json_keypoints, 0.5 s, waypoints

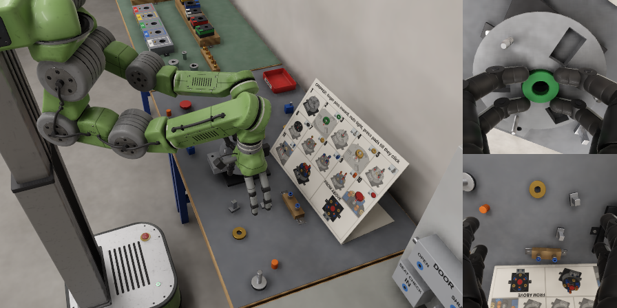R 424 -400 188, 0 0 -100, -7 100 0, 126, tips 18 -74 147, 18 74 147, -18 74 147, -18 -74 147. L 506 -151 75, 0 0 -100, 50 -87 0, 23, tips 19 20 130, 18 -19 131, -18 -18 131, -18 19 131. Base. Camera 135 -1057 1012, 25 67 -70, 94 -35 -1
{"right": {"points": [423.4, -399.7, 308.1, 428.8, -472.4, 188.0, 418.5, -326.7, 188.1], "thumb": [18.4, -73.8, 146.7], "index": [18.4, 73.7, 146.7], "middle": [-18.4, 73.7, 146.7], "ring": [-18.4, -73.7, 146.7]}, "left": {"points": [505.7, -150.6, 194.6, 516.4, -169.6, 74.7, 495.1, -132.4, 74.6], "thumb": [18.5, 20.3, 130.2], "index": [18.4, -18.6, 131.0], "middle": [-18.4, -17.6, 130.7], "ring": [-18.4, 19.1, 131.0]}, "base": [0.0, 0.0, 0.000]}

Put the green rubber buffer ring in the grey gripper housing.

{"right": {"points": [424.1, -399.2, 307.8, 429.7, -472.1, 187.8, 419.5, -326.3, 187.7]}, "left": {"points": [505.5, -151.4, 194.0, 517.2, -171.2, 74.0, 494.4, -131.3, 74.0], "thumb": [18.5, 22.6, 129.9], "index": [18.4, -19.6, 131.1], "middle": [-18.4, -18.7, 130.8], "ring": [-18.4, 21.4, 130.9]}, "base": [0.1, 0.0, 0.000]}
